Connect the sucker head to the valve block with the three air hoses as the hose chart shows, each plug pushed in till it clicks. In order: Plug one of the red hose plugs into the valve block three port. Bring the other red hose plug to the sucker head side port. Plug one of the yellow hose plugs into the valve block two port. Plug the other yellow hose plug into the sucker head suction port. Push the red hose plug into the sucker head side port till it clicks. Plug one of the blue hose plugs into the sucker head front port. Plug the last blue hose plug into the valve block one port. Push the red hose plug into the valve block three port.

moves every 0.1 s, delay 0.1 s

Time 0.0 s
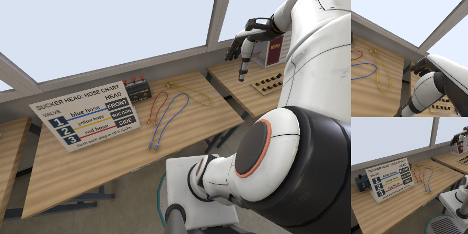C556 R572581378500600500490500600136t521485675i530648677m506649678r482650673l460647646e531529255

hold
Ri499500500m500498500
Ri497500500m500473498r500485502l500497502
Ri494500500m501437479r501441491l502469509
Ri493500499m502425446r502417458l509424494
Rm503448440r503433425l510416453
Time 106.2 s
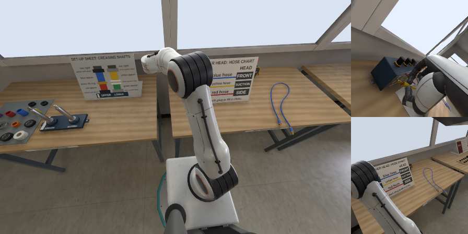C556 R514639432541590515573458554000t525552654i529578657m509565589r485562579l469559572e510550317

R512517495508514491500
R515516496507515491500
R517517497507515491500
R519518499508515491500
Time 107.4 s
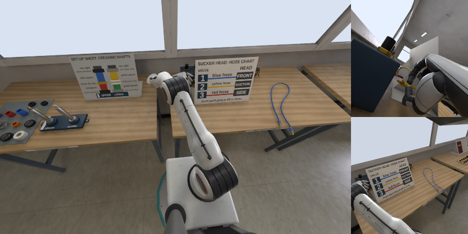C556 R533656432574566510567426496000t526552654i529578657m509565589r485562579l469559572e502585341

Rt502508496i498492495m500500499l500501499
Rt502507496i500493496
R501499499i501494497
Rl501499501
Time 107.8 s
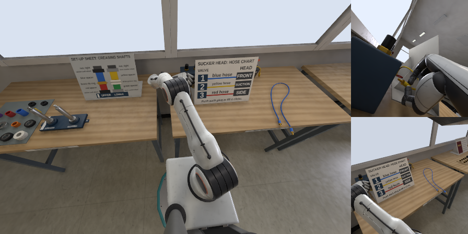C556 R534656432575566510566425494000t527551655i526578656m510565588r485562578l468560571e502586341

R502499499
R503499499
hold
hold
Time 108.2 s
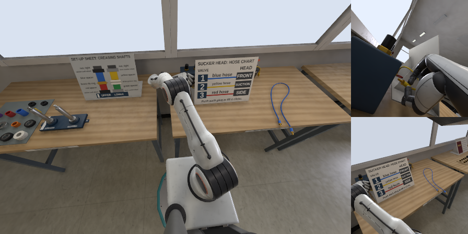C556 R535656432575566510566425495000t527551654i526578656m510565588r485562579l468560572e502586341

hold
hold
hold
hold
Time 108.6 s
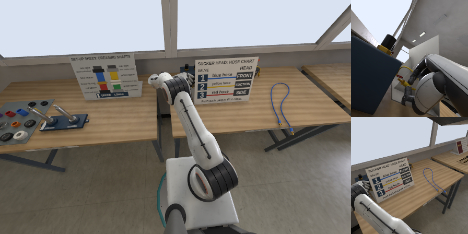C556 R535656431575566510566425495000t527551654i526578656m510565588r485562579l468560572e502586341

hold
Rt500508497m500500501
hold
hold
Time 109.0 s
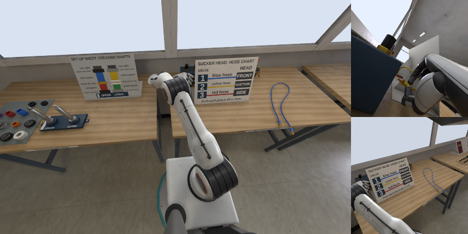C556 R535656431575566510566425495000t527551654i526578656m510565588r485562579l468560572e502586341

hold
hold
hold
R505499501499499501500
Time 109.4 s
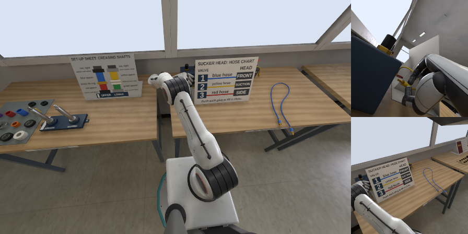C556 R535656431575566510566425495000t526551655i526578657m510565589r485562579l468560572e502586341

R509500503497499501500
R513500506495498501500t501509496i501493497
R515501507494498501500t501508496i501494497
R517500507496499502500t501509496i501493496
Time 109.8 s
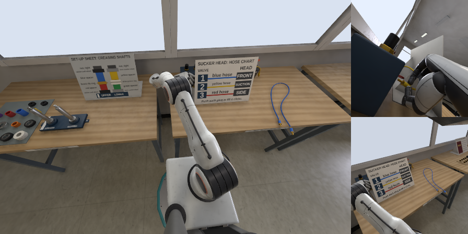C556 R538657433574567508567426499000t526551655i526578657m510565589r485562579l468560572e504585341

R516501507497500502500t501508496i501494497
R513500506498501502500t501509496i501493496
R510501504499501501500t501508496i501494497
R507500503
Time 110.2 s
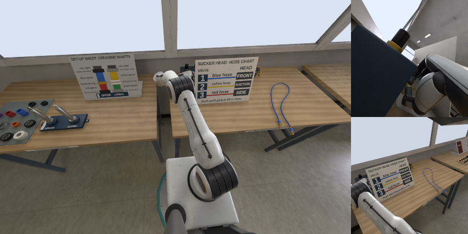C556 R544658436573569504569427503000t526551655i526578657m510565589r485562579l468560572e507586343

R505500502500500500500
R503499503
R502499504501499500500
R501500504502498500500
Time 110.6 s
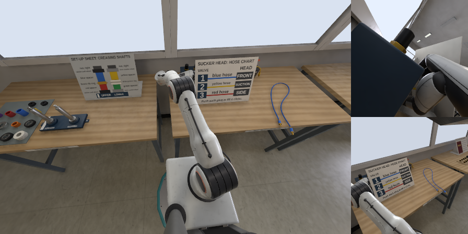C556 R546658438572569503569427503000t526551655i526578657m510565589r485562579l468560572e508588344

R501500504503497501500
R501499504504496501500t501509496i501493496
R501498504503497500500t502510495i502491495
R500498502502498500500t502512494i502489494
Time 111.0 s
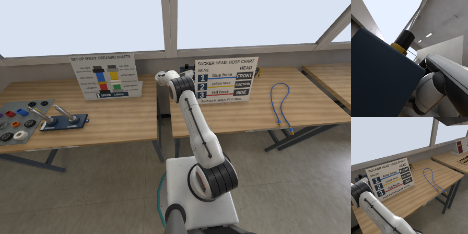C556 R546658440572569509569428503000t525551654i526579657m510565589r485562579l468560572e508586344

R500497502503499501500t503514493i503488493
R500497502504499501500t503515492i503486492
R500499503504499500500t502517492i503483491
hold
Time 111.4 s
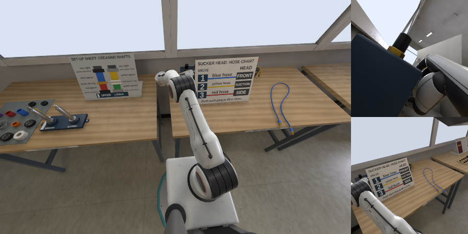C556 R545658441571569513569428501000t524551654i527578657m510565589r485562579l468560572e508585343

hold
Rt504518491i502482489
hold
hold
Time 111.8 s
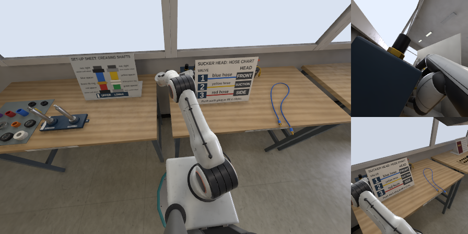C556 R545658441571568515569428500000t521551654i527578657m510565589r485562579l468560572e508585343

hold
hold
Rt505517492i503484490
Rt505518491i504482489
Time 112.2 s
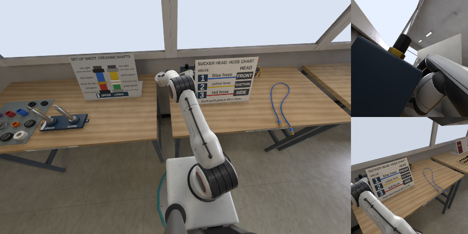C556 R545658441571568514569428500000t521551654i526578657m510565589r485562579l468560572e508585343

hold
hold
hold
hold
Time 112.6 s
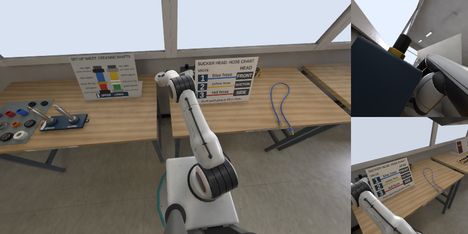C556 R545658441571568514569428500000t521551654i526578657m510565589r485562579l468560572e508585343

hold
hold
Rt505515494i503485492
Rt504510496i502490494m500500499l500500499
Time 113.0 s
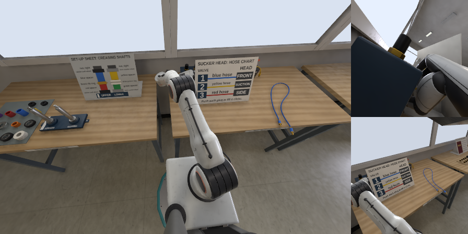C556 R545658441571568514569428500000t521551654i526578657m510565589r485562579l468560572e508585343

hold
R501499499501499501500i502490495l501500500
R501499499502497501500t503509496
R501499498503496500500t503510496m500500501
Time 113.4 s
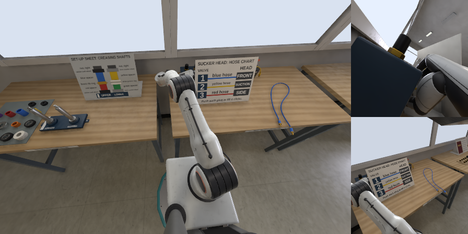C556 R545658441571569515569428500000t522551655i526578658m510565588r485562578l468560571e508584343

R501499498504496500500i502490494
R501499499504497501500
Rt503512495i502488493r500500501
Rt504514494i503486492
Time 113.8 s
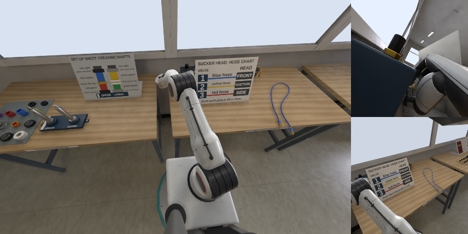C556 R545658441570568523570428501000t522551655i526578658m510565589r485562579l468560571e508580341

Rt504516493i503485491
Rt504517492i503483490
Rt505519491i504481489
R501499500t504517491i501483489
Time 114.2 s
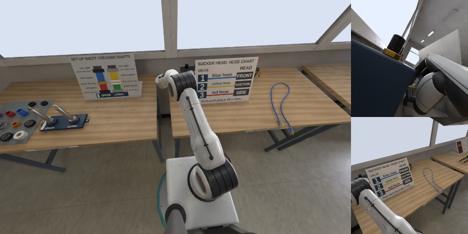C556 R545658441570568523570428500000t522552655i529578658m510565589r486561579l469559572e508580341

Rt505519490i499481488
Rt505515493i504484491m500500499r500500499
Rt504511495i502489493
Ri499488493
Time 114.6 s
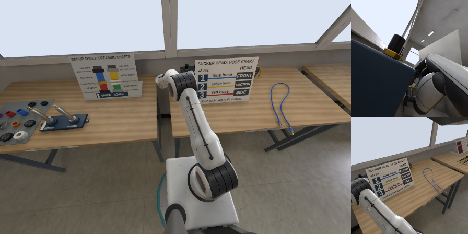C556 R545658441570568523570428500000t522552655i529578659m510565589r486562579l469559572e509580341

Rt503512495
Rt503510496i501489494
Rt503510495i502489494m500500501
hold
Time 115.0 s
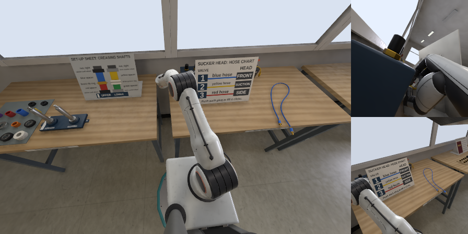C556 R545658441570568523570428501000t522551656i526578659m510564588r486561579l469559572e509580341

hold
hold
hold
R501499498499500500500
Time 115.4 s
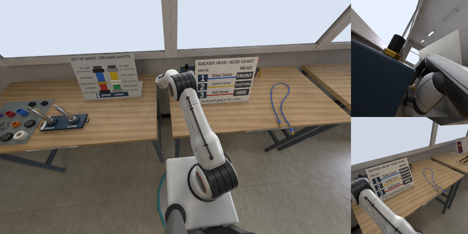C556 R545658441570568523570428501000t522551655i526578659m510564589r486561579l469559572e509580341

R501499497498501500500
R500499496496502500500
R499499495495503499500
R496498494495504499500t503511495i502489493
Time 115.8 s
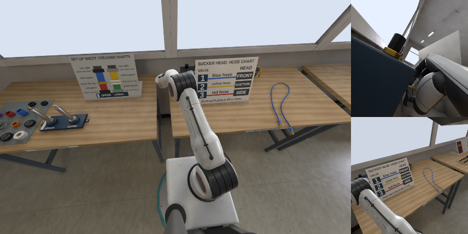C556 R545658440570569519570428502000t522551655i526578659m510564589r486561579l469559572e508580341

R493499492496504499500t504513494i503487492
R490499492t504515493i503485491
R489499492t504513494i503487492
R490499492501499499500t503512495i502488493
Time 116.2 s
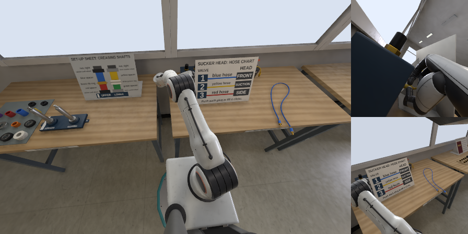C556 R542657437572569512569427503000t522551655i526578659m510565589r486561579l469559572e507583342

R491500492502498499500t503510495i502489494
R491500493t503512495i502488493
R493499495501499500500t504514494i503486492
Rt504516493i503485491
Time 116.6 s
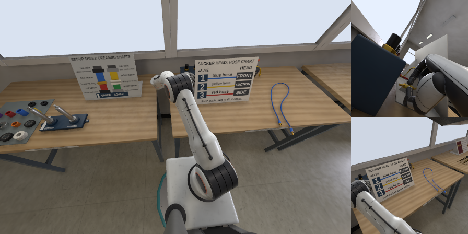C556 R538657435572567515568427503000t522551655i526578659m510565589r486561579l469559572e504581340

R500499498t503512495i502488493m500500499
R501499499t503510495i502489494
hold
Rm500500501
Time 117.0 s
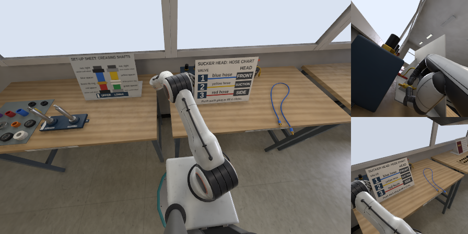C556 R537657434572567516568427503000t522551656i526578659m510565588r486561579l469559572e504581339

hold
hold
hold
R496499497500498501500
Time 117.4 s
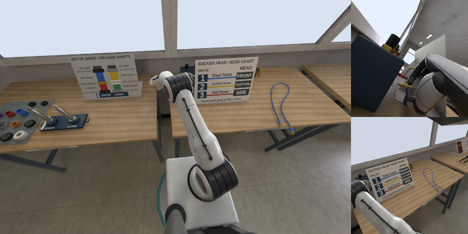C556 R537658434572567515568427503000t522551655i526578659m510565589r486561579l469559572e504581339

R491499495498496503500
R486498493497494505500t503511495i502489493
R483497493496493506500t503513494i502487492
R480497491495491508500t504515493i503485491
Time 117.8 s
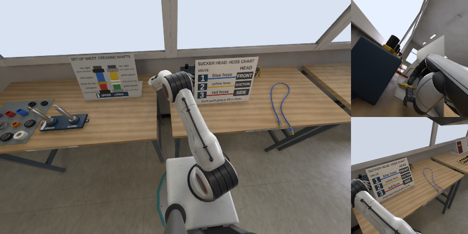C556 R533658433569571517570429509000t522551655i526578659m510565589r486561579l469559572e503576337

R478497490493488510500t504516492i504484490
R479497490493487511500t504518491i504482489
R482497492492487512500t503519490i499481487
R485498493492486512500
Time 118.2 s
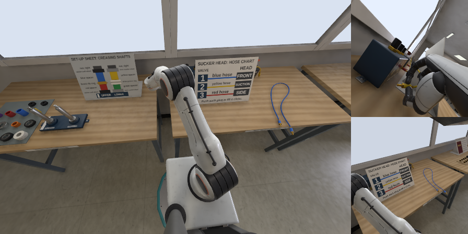C556 R523658430556580521575440527000t523552655i533578659m510565589r486561579l469559572e503564329

R488499494492486511500t505519490
R490499495492486511500
R492499497492486511500
R493499497493486510500
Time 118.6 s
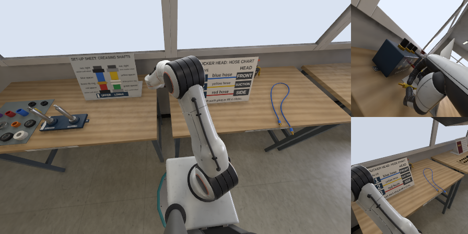C556 R516659427538590520575457550000t522552655i528578659m510565589r486561579l469559572e508553320

R494500497493486510500
R494500497492486510500
R495501497492485509500
R495501497494486508500
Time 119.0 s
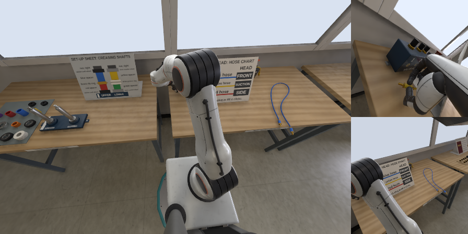C556 R511660426521596515567474569000t522552655i528578659m510565589r486561579l469559572e515545314

R496501496494487508500
R497501497494487507500
R497501498495487507500
R497502498496488506500
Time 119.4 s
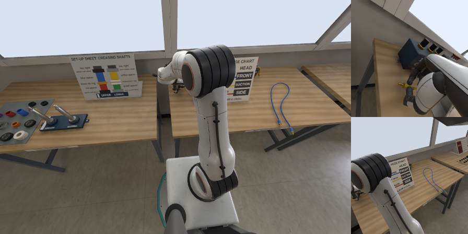C556 R508661425509599509553488584000t522552655i528578659m510565589r486561579l469559572e520541310

R497502499497488506500
R497503500497487506500
R498503501498487506500
R499502502499489505500
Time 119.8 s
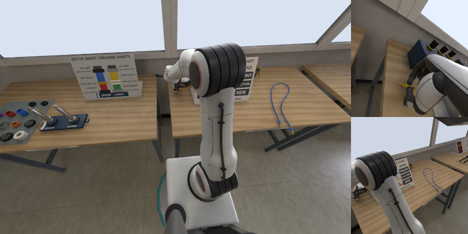C556 R506663424499600504537497593000t522552655i528578659m510565589r486561579l469559572e524540308

R500503502500491504500
R501506501500494503500
R501509500
R501508499t505518491i502482488
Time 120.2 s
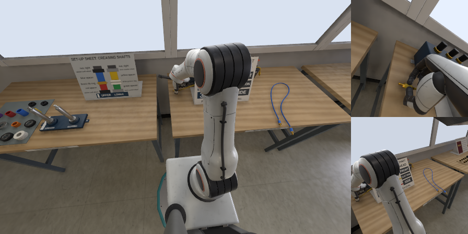C556 R505665425493600502524500597000t522552655i528578659m510565589r486561579l469559572e526540309

R501506499t505516492i502484489m500500499
R501502499t505511495i501488493
Rt503510496i499489494
hold
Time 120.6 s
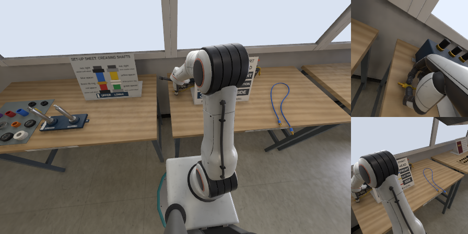C556 R505668425493600502524500597000t524552656i530578658m510565588r486561579l469559572e526541311

hold
Rt503513494i502488493m500500501
Rt503515493i502487492
Rt504516492i503485491
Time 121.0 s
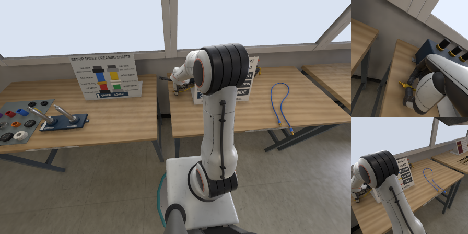C556 R505668425493600502524500597000t524551656i526578658m510565588r486561579l469559572e526541311

Rt504518491i503483490
Rt503519490i502482489
Rt502516492i499485491m500500499
Rt501511495i497488493
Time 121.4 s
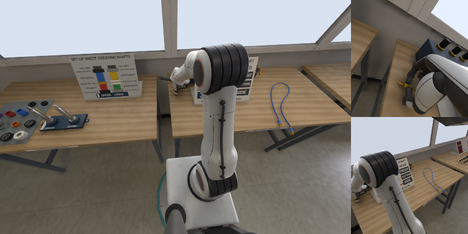C556 R505668425493600502524500597000t525551656i532578659m510565589r486561579l469559572e526541311

R500499499t501505498i499495497
Rt501500500i501500500m500500501
Rt501499500i502501500
Rt500498500i501502500
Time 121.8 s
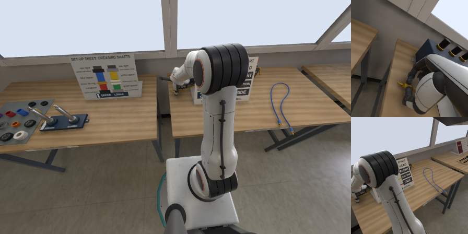C556 R505668425493600502524500597000t525551656i531578659m510565588r486561579l469559572e526541311

Rt500497500i501503500
Rt500496499i499507499m500499503r500499502l500499502
Rt500491499i497510499m500498509r500498506l500499504
Rt500494499i496509499m499497511r500495507l501497508
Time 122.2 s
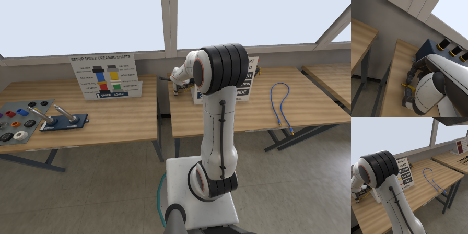C556 R505668425493600502524500597004t525548656i532582658m510564590r486561579l468559572e526541311

Rt500498499i496505499m499499510r500498508l501498505
Rm500500506
Ri497500500m500500504r500500506l501500502
Rm500500502r500500503
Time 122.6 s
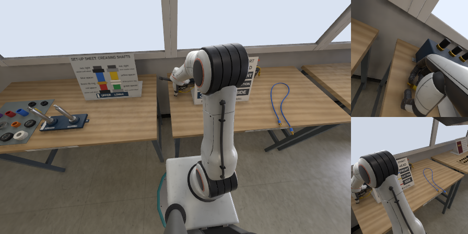C556 R505668425493600502524500597012t525543655i527591657m509562603r486558589l469556579e526541311

Rr500500503l501500502
R501500500r500500502l500500502
R502501499l500500502
R503503498l500500502
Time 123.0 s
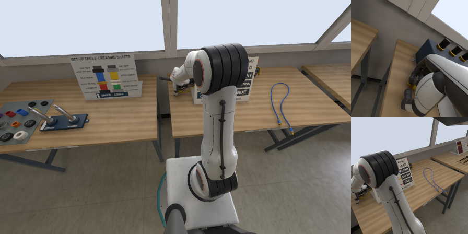C556 R505668425493600502524500597012t525543655i525591657m509562605r486557593l470556582e526541311

R504503498l501500502
R505504498m500500501
R504504499l501499501
R503505499
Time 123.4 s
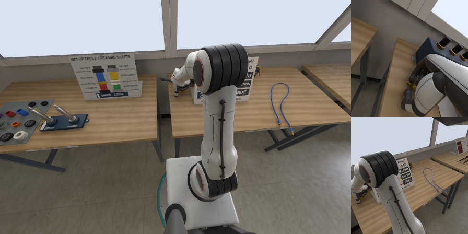C556 R506670425493600502524500597011t525543655i525591657m509562605r486557594l470556584e527541311

Ri499500500
hold
Rt499500501
Ri499501501
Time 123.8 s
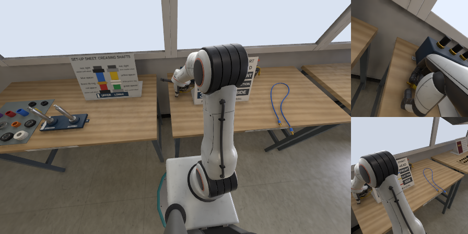C556 R506670425493600502524499597010t525543654i525589656m509562606r486557594l470555584e527541312

hold
Ri499501502
hold
hold
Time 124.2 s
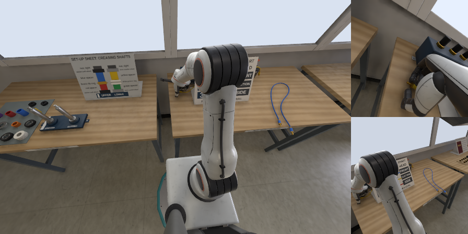C556 R506670425493600502524499597010t525544654i525589656m509562606r486557594l470555584e527541312

R503502500t499499501i499502502
R504499502
R507499501499500499500t499499501
R511499499
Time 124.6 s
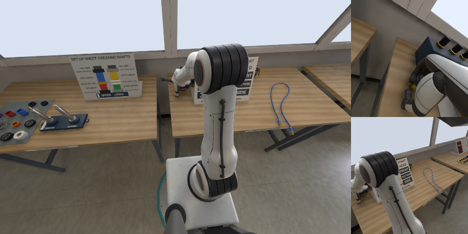C556 R507670426493600502524500597011t524543655i525589657m509562606r486557594l470555584e527541312

R513500497500500499500
R513500496500499499500t500500499
R511502496
R508504497499500499500
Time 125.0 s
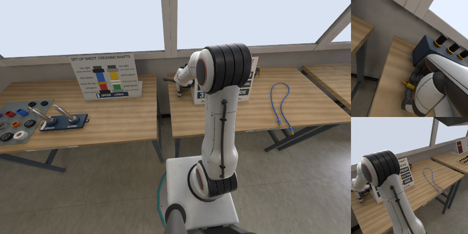C556 R512670425494600502523500597012t524543655i524590657m509562606r486557594l470555584e528541311

R505504498
Ri499502501
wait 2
R501503498t500504500i500497501
R501504498t500505500
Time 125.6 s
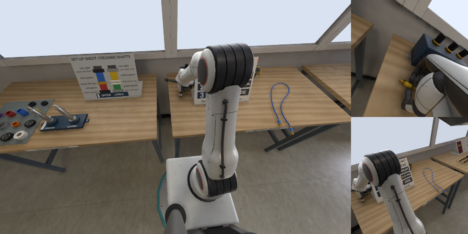C556 R514670425495600501523500597011t524543654i525589656m509562606r486557594l470555584e529541311

Ri500496501
Rt500503500i500496501
hold
Rt500502500i500496501
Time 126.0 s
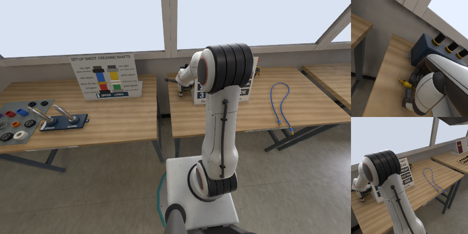C556 R514670425495600501523500597004t524548654i525585655m509562606r486557594l470555584e529541311

Rt500502501
Rt500503501i500497501
R500500497t501498501i500501501
R500496498t501504498i501496498m500500498r500500498l500500499
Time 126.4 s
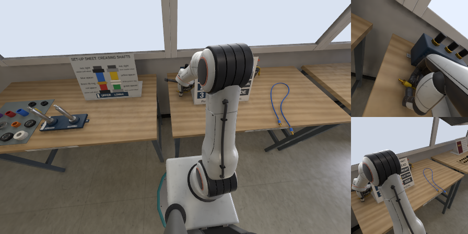C556 R514670425495600501523500597001t524550654i526582656m509561606r486557594l470555584e529541312

R498492499t502510495i502489495m500499495r500500496l500500496
R496489500t502516492i503485492r500500496l501501496
R494487500i502487493m500500495r500500496l501501496
R493486501t502516493i502486493m500500495r500500496l501501496
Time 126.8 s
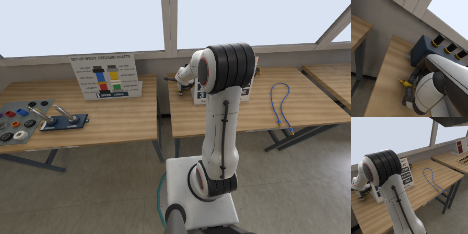C556 R513667424495600501523500597000t525552653i527580655m509561601r486557590l470556581e529540310

R495490501m500500496r500500496
Rm500500496r500501496l500501497
Rt502515493m500500496r500501496l500501497
Rm500500496r500501496l500501497
